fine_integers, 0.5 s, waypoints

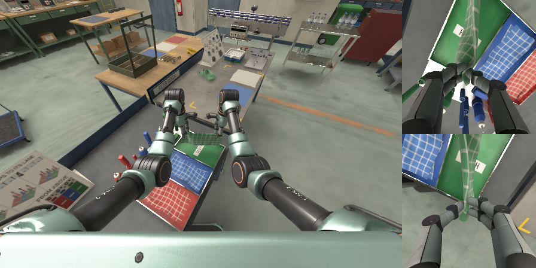R 601 -96 178, -6 11 -99, 100 0 -6, 6, tips 0 -18 148, 12 5 144, -12 4 145. L 603 87 181, -6 -10 -99, -100 0 6, 0, tips 0 1 145, 12 -11 147, -12 -12 146. Base. Head 0 52. Camera 136 -1 774, 61 0 -79, 0 -100 0
60056,-9572,17826,-21394,-21337,-535,586,0,-1843,14781,1151,456,14428,-1152,450,14480,60291,8665,18148,21458,-21350,506,0,0,133,14519,1151,-1086,14709,-1151,-1183,14623,0,0,0,-10,9083

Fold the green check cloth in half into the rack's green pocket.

59977,-9506,17889,-21413,-21361,-537,542,0,-1821,14779,1152,474,14400,-1151,416,14472,60212,8733,18199,21459,-21354,555,0,0,-706,14106,1152,-211,14363,-1151,-550,14374,1,-1,-3,-9,9104
